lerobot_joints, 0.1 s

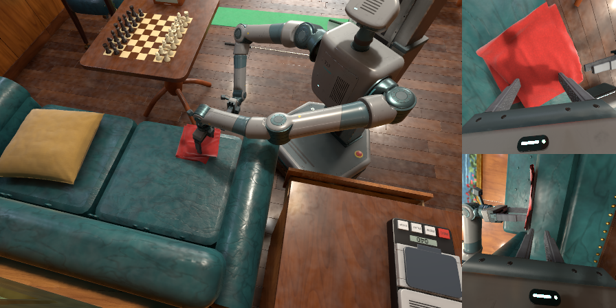R joints 30 67 -92 101 -112 -52 74, 518 -311 407, 80 59 3, 3 2 -100, 27. L joints 84 -20 -102 40 94 -73 -3, 668 -231 465, 5 -9 -99, -89 -46 0, 103. Torso joints 320. Camera 885 471 1604, -22 -44 -87, -85 52 -5
{"right_j1.pos": 30.2, "right_j2.pos": 67.2, "right_j3.pos": -91.7, "right_j4.pos": 100.6, "right_j5.pos": -111.8, "right_j6.pos": -51.6, "right_j7.pos": 74.1, "right_grip.pos": 21, "left_j1.pos": 83.7, "left_j2.pos": -19.8, "left_j3.pos": -101.8, "left_j4.pos": 39.9, "left_j5.pos": 93.8, "left_j6.pos": -73.2, "left_j7.pos": -2.6, "left_grip.pos": 81, "t1.pos": 319.6}

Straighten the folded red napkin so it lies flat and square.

{"right_j1.pos": 32.4, "right_j2.pos": 71.5, "right_j3.pos": -90.4, "right_j4.pos": 107.0, "right_j5.pos": -109.8, "right_j6.pos": -46.4, "right_j7.pos": 73.0, "right_grip.pos": 21, "left_j1.pos": 83.5, "left_j2.pos": -19.8, "left_j3.pos": -102.0, "left_j4.pos": 40.0, "left_j5.pos": 93.6, "left_j6.pos": -72.9, "left_j7.pos": -2.3, "left_grip.pos": 81, "t1.pos": 319.3}
